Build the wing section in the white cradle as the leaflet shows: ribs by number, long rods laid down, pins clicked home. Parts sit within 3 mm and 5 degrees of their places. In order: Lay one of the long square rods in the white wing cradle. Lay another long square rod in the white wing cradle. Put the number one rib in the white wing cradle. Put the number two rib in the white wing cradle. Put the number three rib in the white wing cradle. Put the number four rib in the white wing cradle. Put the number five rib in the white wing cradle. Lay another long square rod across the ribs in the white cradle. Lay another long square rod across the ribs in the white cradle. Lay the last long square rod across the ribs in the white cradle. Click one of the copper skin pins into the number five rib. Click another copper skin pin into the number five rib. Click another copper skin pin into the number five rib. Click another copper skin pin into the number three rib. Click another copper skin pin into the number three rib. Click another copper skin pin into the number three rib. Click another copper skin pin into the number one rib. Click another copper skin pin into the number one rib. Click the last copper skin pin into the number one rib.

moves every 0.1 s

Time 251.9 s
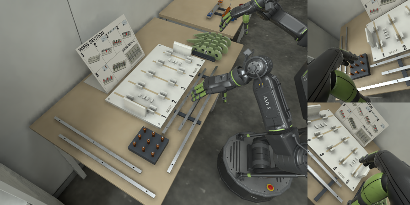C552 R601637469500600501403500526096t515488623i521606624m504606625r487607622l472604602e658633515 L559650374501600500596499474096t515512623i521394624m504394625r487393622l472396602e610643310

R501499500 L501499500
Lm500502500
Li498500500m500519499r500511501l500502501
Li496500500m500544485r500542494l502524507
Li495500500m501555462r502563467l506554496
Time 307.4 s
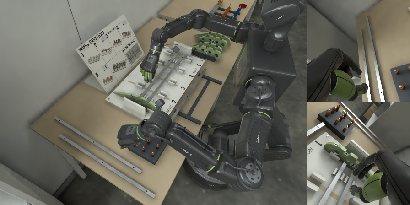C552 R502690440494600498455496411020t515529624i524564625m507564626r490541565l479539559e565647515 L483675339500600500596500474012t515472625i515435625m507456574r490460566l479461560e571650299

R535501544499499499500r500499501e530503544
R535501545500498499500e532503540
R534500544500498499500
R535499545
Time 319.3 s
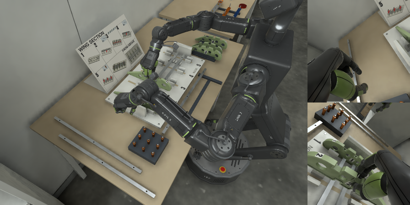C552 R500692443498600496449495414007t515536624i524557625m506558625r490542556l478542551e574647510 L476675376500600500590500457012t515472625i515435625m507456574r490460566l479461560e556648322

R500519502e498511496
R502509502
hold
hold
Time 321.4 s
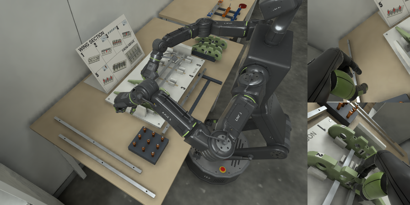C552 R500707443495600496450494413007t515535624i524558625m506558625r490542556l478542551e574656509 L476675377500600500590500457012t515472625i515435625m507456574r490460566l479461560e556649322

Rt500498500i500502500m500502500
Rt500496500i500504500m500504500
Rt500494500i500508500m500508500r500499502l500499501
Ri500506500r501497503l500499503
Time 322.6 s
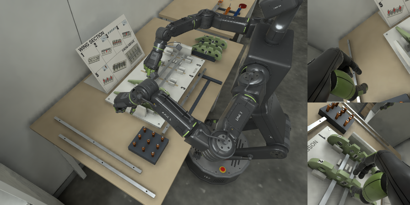C552 R506692448495600497450494413023t515528624i524565625m506566626r490540565l478540559e577648517 L476675376500600500590500457012t515472625i515435625m507456574r490460566l479461560e556648322

R539490536e525494546
R541497538e529499545
R542498538499500499500e531499542
R542500537
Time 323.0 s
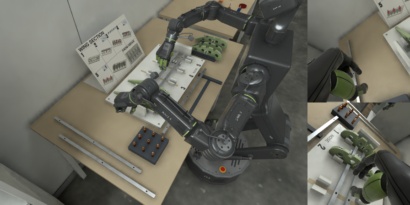C552 R523690465495600496450494414023t515528624i524565625m506566626r490540566l479539560e589646537 L476675377500600500590500457012t515472625i515435625m507456574r490460566l479461560e556649322

R542500537
R543500537
R542500537
R542500538e544499527
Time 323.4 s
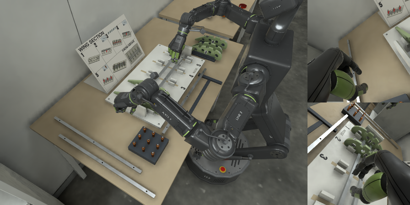C552 R540690480495600496450494414023t515528624i524565625m506566626r490540566l479539560e607647552 L476675377500600500590500457012t515472625i515435625m507456574r490460566l479461560e556649322

R542500538500500498500
R542500538
R542500538
R542500538
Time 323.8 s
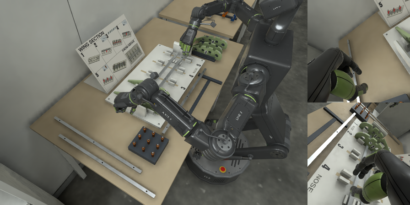C552 R557690497496600496450494414023t515528624i524565625m506566626r490540566l479539560e628648562 L476675377500600500590500457012t515472625i515435625m507456574r490460566l479461560e556649322

R542500538
R542500538
R542500538
R542500537
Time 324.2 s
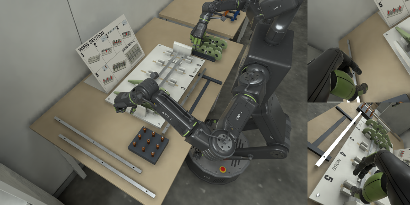C552 R574690513496600496450495414023t515528624i524565625m506566626r490540566l479539560e652649565 L476675377500600500590500457012t515472625i515435625m507456574r490460566l479461560e556649322

R542500537499500499500
R541500537
R536505533
R528513525
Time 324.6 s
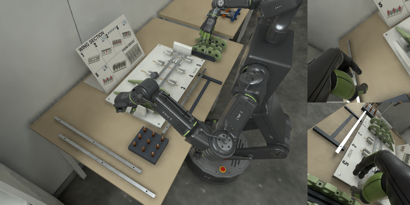C552 R590692528496600495449494414023t515528624i524565625m506566626r490540566l479539560e674647561 L476675377500600500590500457012t515472625i515435625m507456574r490460566l479461560e556649322

R518519516500499499500
R508519507
R502514502
R500507500
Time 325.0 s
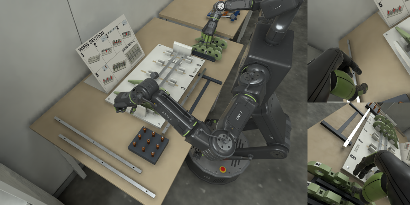C552 R593699531497600495450495414023t515528624i524565625m506566626r490540566l479539560e678647560 L476675377500600500590500457012t515472625i515435625m507456574r490460566l479461560e556649322

hold
hold
hold
R501508500
R501517500
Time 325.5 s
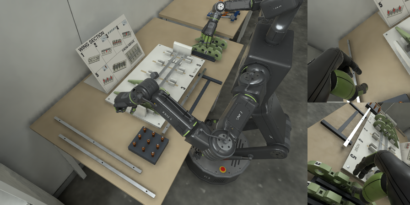C552 R593701531497600495450495414023t515528624i524565625m506566626r490540566l479539560e678647560 L476675377500600500590500457012t515472625i515435625m507456574r490460566l479461560e556649322

R501519500
R501515500
R501512500
R501508500
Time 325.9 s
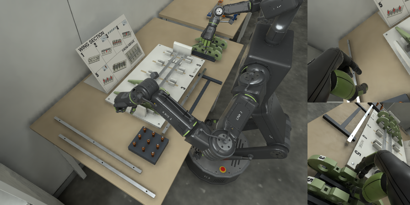C552 R593708531497600495450495414023t515528624i524565625m506566626r490540566l479539560e677648560 L476675377500600500590500457012t515472625i515435625m507456574r490460566l479461560e556649322

R501504500
hold
hold
Rt500505500i500495500m500494500
hold
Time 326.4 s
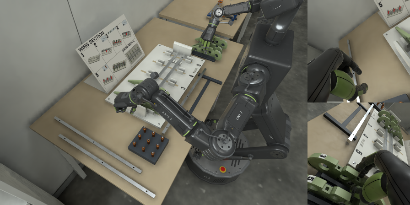C552 R594709531497600495450495414021t515529624i524564625m506565626r490540566l479539560e677648560 L476675377500600500590500457012t515472625i515435625m507456574r490460566l479461560e556649322

Rt500505500i500495500m500494500
Rt500505500i500495500m500494500
Rt500504500i500495500m500494500
Rt500501500i500494500m500499500
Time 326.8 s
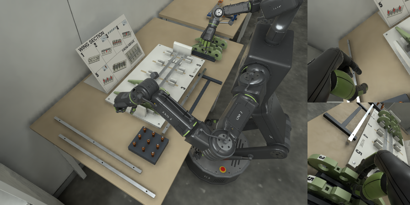C552 R594709530497600495450495414010t515534625i524558626m506558626r490540566l479539560e677648560 L476675377500600500590500457012t515472625i515435625m507456574r490460566l479461560e556649322

Rt501506498i499498499m500497498
Rt502515495i499495497m500494496r500501498l500500498
Rt502522492i498492496m499490495r500500497l501500497
Rt502522492i498490496r500500497
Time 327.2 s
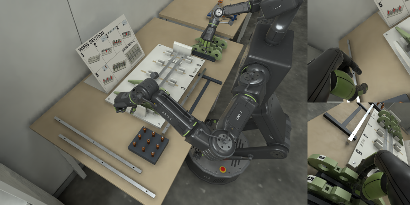C552 R594709531497600495450495414008t515535624i524557625m507557625r490540565l479539559e677648560 L476675377500600500590500457012t515472625i515435625m507456574r490460566l479461560e556649322

Rm499489495r500500497l501500497
Rr500500497
R500498500r500500497l500500497
R500492500r500500497
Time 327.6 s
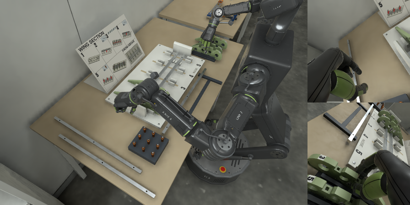C552 R594709530497600495450495414007t515536624i524557625m506557625r490540561l479539555e677648560 L476675377500600500590500457012t515472625i515435625m507456574r490460566l479461560e556649322

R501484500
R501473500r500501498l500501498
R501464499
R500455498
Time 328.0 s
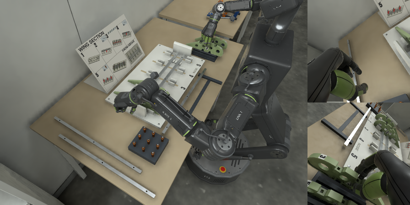C552 R594699531497600495450495413007t515536624i524557625m506557626r490540558l479540553e678647559 L476675377500600500590500457012t515472625i515435625m507456574r490460566l479461560e556649322

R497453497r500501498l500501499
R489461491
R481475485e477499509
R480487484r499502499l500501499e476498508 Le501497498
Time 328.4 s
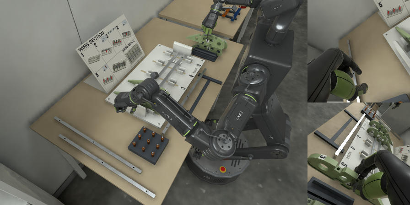C552 R589683527497600496450495414007t515535624i523557625m506557625r490541556l478541552e673646561 L476675377500600500590500457012t515472625i515435625m507456574r490460566l479461560e556649322

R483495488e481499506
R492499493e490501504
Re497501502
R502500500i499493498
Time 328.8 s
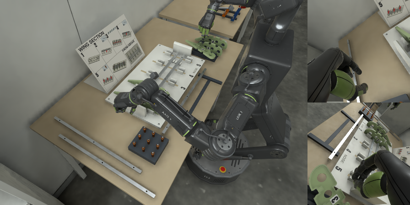C552 R585682523498600496450495414000t515545621i523553624m506551623r490543556l478542551e667646563 L476675377500600500590500457012t515472625i515435625m507456574r490460566l479461560e556648322

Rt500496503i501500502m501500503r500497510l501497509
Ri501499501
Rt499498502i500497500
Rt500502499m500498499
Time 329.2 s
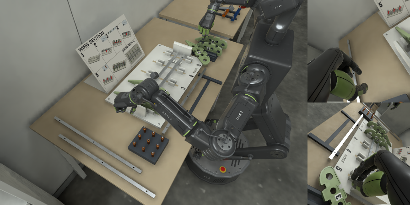C552 R585682523497600495450495414000t516542624i524553625m507551626r490540565l479539559e668646563 L476675377500600500590500457012t515472625i515435625m507456574r490460566l479461560e556649322

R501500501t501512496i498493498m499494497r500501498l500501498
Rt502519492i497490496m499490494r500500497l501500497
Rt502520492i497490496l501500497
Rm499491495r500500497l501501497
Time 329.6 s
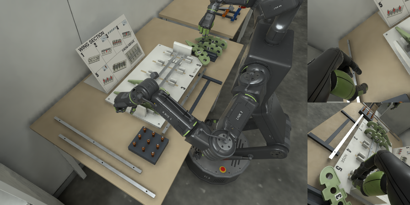C552 R585683524497600495450495414000t516544623i523551625m507549624r490540563l479539557e668646563 L476675377500600500590500457012t515472625i515435625m507456574r490460566l479461560e556649322

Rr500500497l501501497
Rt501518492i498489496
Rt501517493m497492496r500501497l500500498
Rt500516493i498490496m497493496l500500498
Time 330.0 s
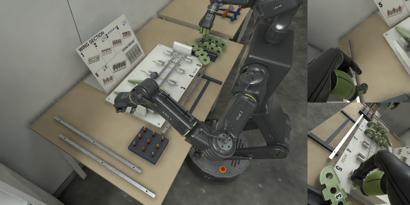C552 R585683524497600495450495414000t517545623i524551626m507549624r490540560l479540554e668646563 L476675377500600500590500457012t515472625i515435625m507456574r490460566l479461560e556649322

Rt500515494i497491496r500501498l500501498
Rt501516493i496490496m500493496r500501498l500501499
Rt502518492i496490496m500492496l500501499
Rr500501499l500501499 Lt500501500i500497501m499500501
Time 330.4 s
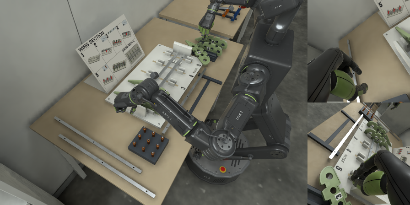C552 R585683524497600495450495414000t515546623i524551626m504548624r490542557l478541552e668646563 L476675377500600500590500457012t515472625i515435625m507456574r490460566l479461560e556649322

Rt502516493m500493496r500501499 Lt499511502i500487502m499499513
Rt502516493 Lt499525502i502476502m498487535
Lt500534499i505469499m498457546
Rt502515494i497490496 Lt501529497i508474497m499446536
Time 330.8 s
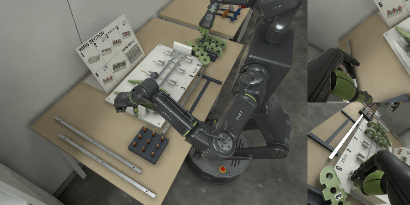C552 R585683524497600495450495414000t515546623i524551626m505547624r490542556l478542551e668646563 L476675377500600500590500457054t515495627i517410628m504442611r490460566l479461560e556649322

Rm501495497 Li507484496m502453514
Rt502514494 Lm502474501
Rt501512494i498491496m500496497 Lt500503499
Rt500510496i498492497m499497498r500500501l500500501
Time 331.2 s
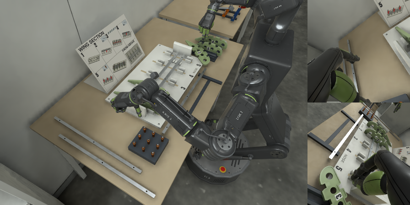C552 R585683524497600495450495414000t516546623i524552626m506547624r490542556l478542551e668646563 L476675377500600500590500457096t516512623i524398626m506394625r490460566l479461560e556649322

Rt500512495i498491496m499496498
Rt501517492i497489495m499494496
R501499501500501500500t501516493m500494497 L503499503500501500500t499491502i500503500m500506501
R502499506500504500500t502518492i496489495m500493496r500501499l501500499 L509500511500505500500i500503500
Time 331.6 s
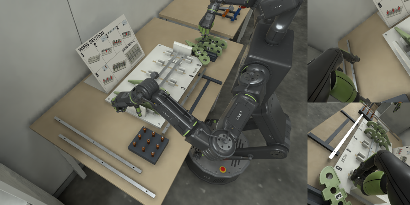C552 R585682524497600495449495414000t516547623i524551625m506547624r490542557l478542552e668646563 L476675378500600500590500456094t515508624i523402627m506396625r490460566l479461560e556649322

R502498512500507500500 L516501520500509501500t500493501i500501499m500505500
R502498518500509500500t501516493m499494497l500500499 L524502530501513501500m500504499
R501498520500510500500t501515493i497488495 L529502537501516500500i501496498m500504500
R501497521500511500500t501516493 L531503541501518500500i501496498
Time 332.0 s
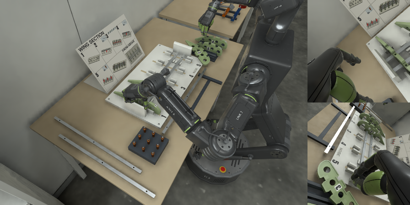C552 R585682531497600496439495421000t516547623i523552626m505547624r490543556l478542551e672646562 L485676389499600501581501441085t515503624i523405627m506402625r490460566l479461560e556649322

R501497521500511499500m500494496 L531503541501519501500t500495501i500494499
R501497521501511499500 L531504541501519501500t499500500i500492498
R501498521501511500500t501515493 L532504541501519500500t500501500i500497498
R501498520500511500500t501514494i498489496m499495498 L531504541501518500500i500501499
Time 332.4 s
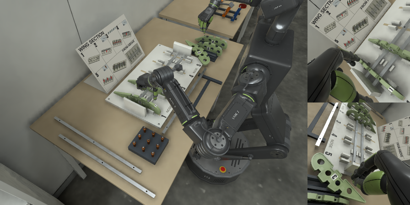C552 R585681541497600497426496433000t517547623i523553626m506546623r490543556l478542551e675645561 L500678409498600502559503419086t515503624i523400626m506403626r490460566l479461560e552651325

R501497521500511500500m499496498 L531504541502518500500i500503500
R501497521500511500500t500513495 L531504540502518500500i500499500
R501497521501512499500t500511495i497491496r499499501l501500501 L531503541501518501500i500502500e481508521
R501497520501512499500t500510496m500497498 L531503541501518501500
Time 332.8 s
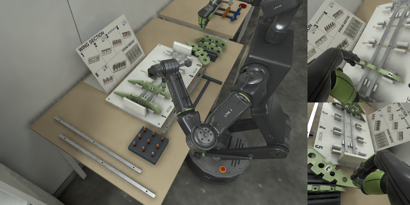C552 R585680550498600497415497447000t516547623i525552626m506547624r490543557l478542552e678645560 L513680427498600504535505406086t515503624i523402626m506403626r490460566l479461560e545655332

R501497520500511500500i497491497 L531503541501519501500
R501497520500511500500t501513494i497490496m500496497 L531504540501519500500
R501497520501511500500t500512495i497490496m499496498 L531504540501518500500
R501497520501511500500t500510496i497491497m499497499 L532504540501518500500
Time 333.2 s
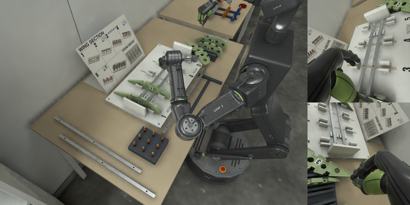C552 R585679559497600498408497462000t516547623i525552626m506547624r489542557l478542552e680645559 L526682445499600506508506400085t515503624i523403625m506403626r490460566l479461560e536660346

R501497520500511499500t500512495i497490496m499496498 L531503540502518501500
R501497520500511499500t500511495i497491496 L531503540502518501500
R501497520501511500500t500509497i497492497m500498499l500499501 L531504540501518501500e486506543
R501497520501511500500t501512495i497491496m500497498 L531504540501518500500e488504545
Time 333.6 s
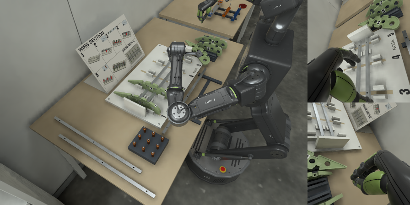C552 R585679568498600498403498477000t516547623i524552626m505547624r489542558l478541552e680645559 L539684463499600507481507402085t515503624i523403625m506403626r490460566l479461560e529664363

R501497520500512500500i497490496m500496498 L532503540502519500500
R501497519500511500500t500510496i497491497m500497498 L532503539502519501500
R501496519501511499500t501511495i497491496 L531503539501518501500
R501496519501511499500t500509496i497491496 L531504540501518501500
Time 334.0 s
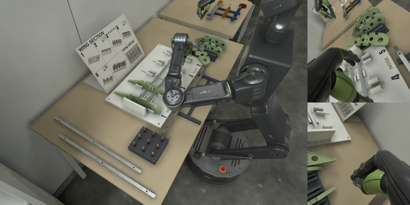C552 R585678578499600499400499494000t516547623i524552626m506547624r489542558l478541553e679645559 L552686481501600508454508411085t515503624i523403625m506403626r490460566l479461560e526666384

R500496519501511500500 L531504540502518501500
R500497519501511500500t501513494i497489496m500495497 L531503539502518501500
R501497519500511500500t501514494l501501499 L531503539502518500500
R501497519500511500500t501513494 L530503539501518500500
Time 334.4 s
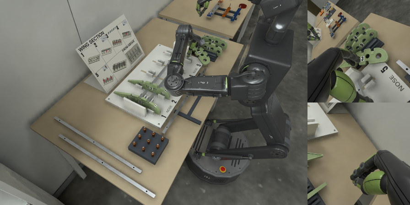C552 R585677587499600499401499510000t517548623i525552626m506547623r489542558l478541552e678645559 L565688499503599510432509427085t515503624i523403625m506403626r490460566l479461560e529667406

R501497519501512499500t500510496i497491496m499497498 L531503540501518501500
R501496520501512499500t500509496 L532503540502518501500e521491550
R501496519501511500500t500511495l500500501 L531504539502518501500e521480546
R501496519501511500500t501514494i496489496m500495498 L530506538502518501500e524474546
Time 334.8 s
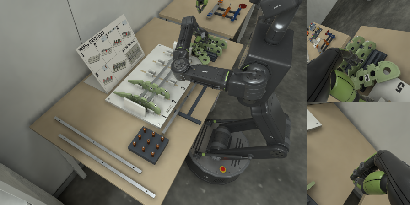C552 R585677596499600500404499527000t516548623i525552626m505547623r489542558l478541552e676645560 L579690516504599510414509449085t515503624i523403625m506403626r490460566l479461560e537663428

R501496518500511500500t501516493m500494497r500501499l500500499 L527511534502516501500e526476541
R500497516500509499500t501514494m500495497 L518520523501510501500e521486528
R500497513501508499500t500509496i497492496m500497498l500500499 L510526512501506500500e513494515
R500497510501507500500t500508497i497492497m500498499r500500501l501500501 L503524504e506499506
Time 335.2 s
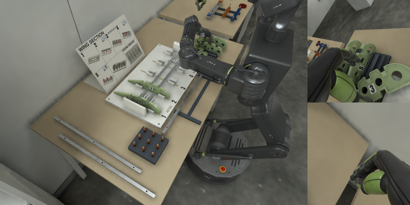C552 R585676603500600500408500540000t516548623i525552626m506546623r490543557l478541551e673645561 L586699526506599510408509462085t515503624i523403625m506403626r490460566l479461560e545656440

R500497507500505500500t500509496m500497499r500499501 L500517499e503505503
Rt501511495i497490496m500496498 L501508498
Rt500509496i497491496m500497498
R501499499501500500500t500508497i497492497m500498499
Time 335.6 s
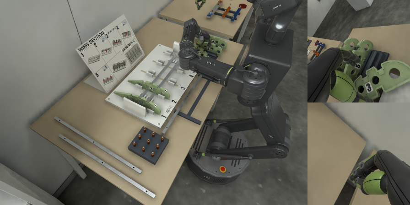C552 R585676605500600500410500543000t517548623i525552626m506546623r490542558l479541552e672646562 L585703526506599510408509462085t515503624i523403625m506403626r490460566l479461560e546657441

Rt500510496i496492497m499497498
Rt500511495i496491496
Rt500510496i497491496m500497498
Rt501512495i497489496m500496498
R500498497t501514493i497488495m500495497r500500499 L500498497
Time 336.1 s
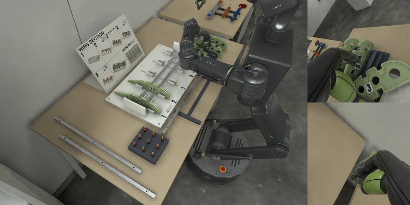C552 R585676605500600500410500543000t516548623i524553626m506547623r490542558l479541552e672646562 L586703526506599510408509462085t515503624i523403625m506403626r490460566l479461560e546657441

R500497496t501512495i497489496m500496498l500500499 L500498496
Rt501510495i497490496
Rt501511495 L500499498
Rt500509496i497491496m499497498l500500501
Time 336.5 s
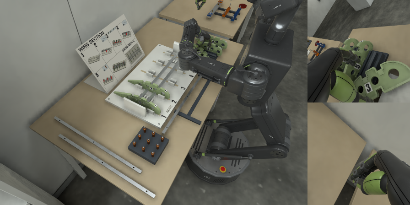C552 R585675604500600500410500543000t517548623i524552626m506546623r490542557l478541552e672645562 L585702525506599511408509462085t515503624i523403625m506403626r490460566l479461560e545657440

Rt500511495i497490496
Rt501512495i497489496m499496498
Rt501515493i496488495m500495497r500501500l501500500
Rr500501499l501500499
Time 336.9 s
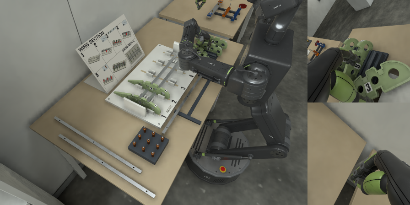C552 R585675604500600500410500543000t516548622i525552626m505546623r490542557l478541552e672645562 L585703525506599510408509462085t515503624i523403625m506403626r490460566l479461560e545657440

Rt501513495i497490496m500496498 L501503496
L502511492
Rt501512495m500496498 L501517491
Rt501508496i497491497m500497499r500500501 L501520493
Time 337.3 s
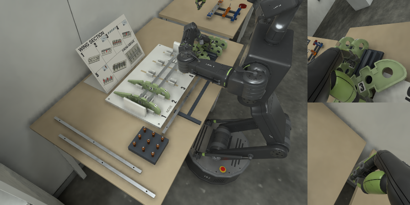C552 R585675604500600500410500543000t516549623i525552626m506546623r490543556l478541551e672645562 L586708523506599510408509462085t515503624i523403625m506403626r490460566l479461560e544660438

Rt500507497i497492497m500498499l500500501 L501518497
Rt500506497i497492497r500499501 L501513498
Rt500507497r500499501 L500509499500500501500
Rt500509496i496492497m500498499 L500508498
